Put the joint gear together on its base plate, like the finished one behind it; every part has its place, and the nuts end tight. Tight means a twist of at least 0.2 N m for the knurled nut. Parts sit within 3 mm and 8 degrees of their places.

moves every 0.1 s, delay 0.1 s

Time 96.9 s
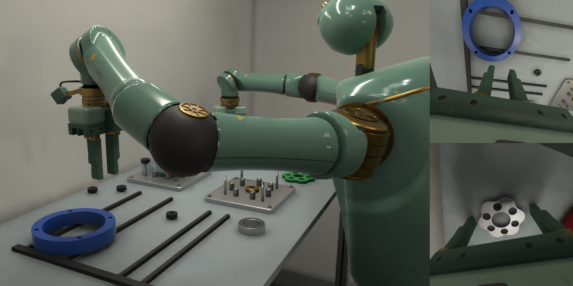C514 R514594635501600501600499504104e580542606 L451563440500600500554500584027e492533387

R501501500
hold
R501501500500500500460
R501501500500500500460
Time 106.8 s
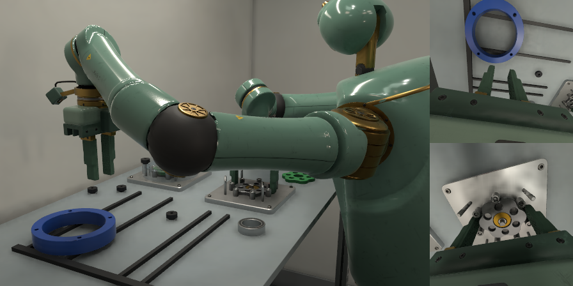C514 R524591502501600500589499454088e543553570 L450563440500600500553500585027e492533387

R501500499
hold
hold
hold
R501501500500500500514
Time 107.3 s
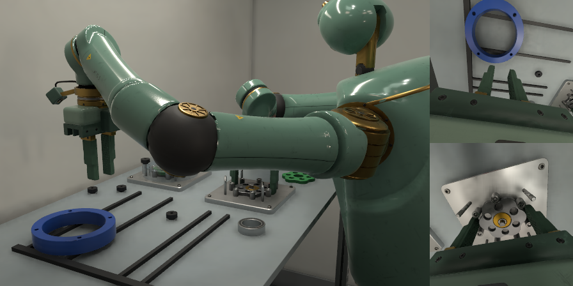C514 R524591502500600501589500454088e543552570 L450563440500600500553500585027e492533387

R501501500500500500509
hold
hold
hold
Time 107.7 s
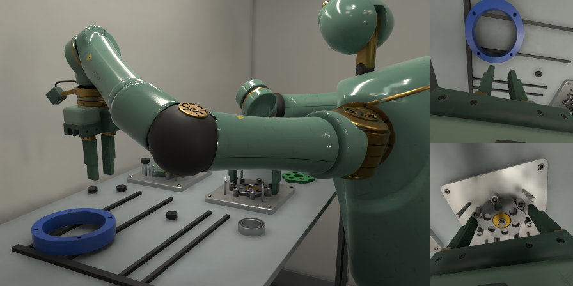C514 R524591502501600500589500454097e543553570 L450563440500600500553500585027e492533387

hold
R500494500
R500487500
R501477499
R501471501500499500500
